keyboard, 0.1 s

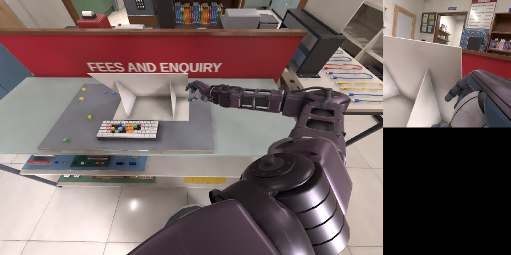R -16 441 504, -66 73 16, -22 -40 89, 25, tips 12 13 104, 12 65 105, 5 36 62, -9 34 55, -18 33 50. Base. Head -34 54. Camera 623, 0 81 58, 100 0 0

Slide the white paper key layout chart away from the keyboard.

> d10 r4 w20 i2 e4 j1
